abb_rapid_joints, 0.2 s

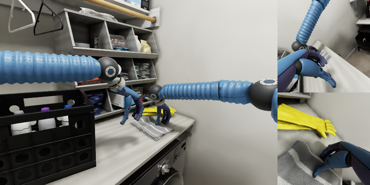R joints 106 8 -112 68 -98 87 -73, 882 32 19, -7 8 -99, 65 -75 -11, 48, tips 15 10 144, 23 73 142, 6 73 142, -11 73 138. L joints 134 59 -117 122 108 -52 9, 581 211 173, 0 0 -100, -64 77 0, 58, tips 15 -5 144, 23 -78 142, 6 -78 142, -10 -79 138. Torso joints 460. Camera 26 175 432, 97 1 -24, 2 -100 5
T_ROB_R: MoveAbsJ [106.1,8.5,-111.8,68.3,-97.6,87.0,-72.5], vmax, fine, tool0;
T_ROB_R: g_MoveTo 47.6;
T_ROB_R: Set_thumb [14.8,10.5,144.0];
T_ROB_R: Set_index [22.9,73.1,142.0];
T_ROB_R: Set_middle [5.9,73.1,142.0];
T_ROB_R: Set_ring [-10.9,72.9,137.9];
T_ROB_L: MoveAbsJ [133.7,59.3,-117.2,122.2,107.8,-52.1,9.1], vmax, fine, tool0;
T_ROB_L: g_MoveTo 58.3;
T_ROB_L: Set_thumb [15.0,-4.5,143.6];
T_ROB_L: Set_index [22.9,-77.8,142.5];
T_ROB_L: Set_middle [6.0,-77.8,142.0];
T_ROB_L: Set_ring [-10.5,-78.6,137.6];
Set_torso [460.2];

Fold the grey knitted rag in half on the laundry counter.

T_ROB_R: MoveAbsJ [106.0,8.4,-111.7,68.3,-97.4,87.1,-72.3], vmax, fine, tool0;
T_ROB_R: g_MoveTo 37.5;
T_ROB_R: Set_thumb [14.9,15.4,144.0];
T_ROB_R: Set_index [22.9,68.0,142.0];
T_ROB_R: Set_middle [5.9,68.0,142.0];
T_ROB_R: Set_ring [-10.9,66.8,137.9];
T_ROB_L: MoveAbsJ [133.6,59.2,-117.2,122.1,107.8,-52.1,9.1], vmax, fine, tool0;
T_ROB_L: g_MoveTo 58.1;
T_ROB_L: Set_thumb [15.1,-5.0,143.4];
T_ROB_L: Set_index [22.9,-77.5,142.6];
T_ROB_L: Set_middle [6.0,-77.9,142.0];
T_ROB_L: Set_ring [-10.4,-79.0,137.9];
